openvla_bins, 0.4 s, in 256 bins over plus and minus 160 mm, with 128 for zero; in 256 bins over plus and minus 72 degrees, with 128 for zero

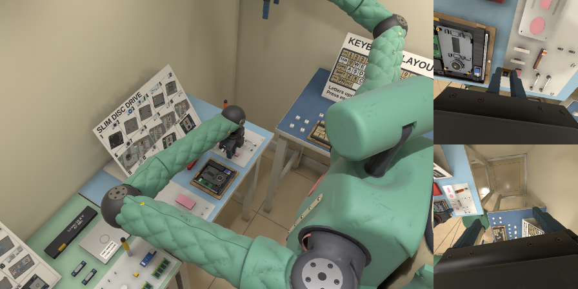R 211 -531 1395, 0 63 78, 44 -70 57, 110. L 58 35 1427, 0 63 78, 54 -65 53, 19. Camera 1978, 0 -63 -78

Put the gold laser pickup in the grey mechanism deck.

128 128 128 128 128 128 255 94 154 109 128 128 128 39
